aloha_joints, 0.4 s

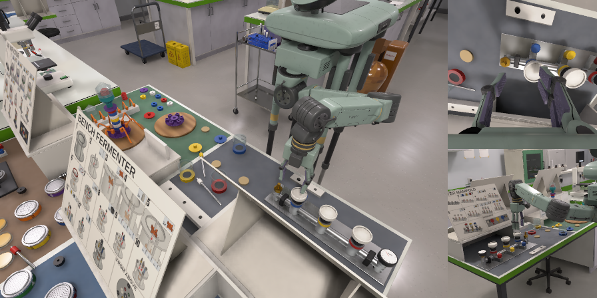R joints -91 103 71 105 72 104 151, 594 269 144, 0 0 -100, -18 98 0, 62. Torso joints 580. Base. Camera 1098 486 729, -52 -54 -66, -71 70 -2
[-1.585, 1.800, 1.242, 1.834, 1.255, 1.814, 2.635, 0.52, 0.580, 0.000, 0.000, 0.000]

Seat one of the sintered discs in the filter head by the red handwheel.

[-1.479, 1.879, 1.221, 1.957, 1.148, 1.763, 2.297, 0.47, 0.580, 0.000, 0.000, 0.000]
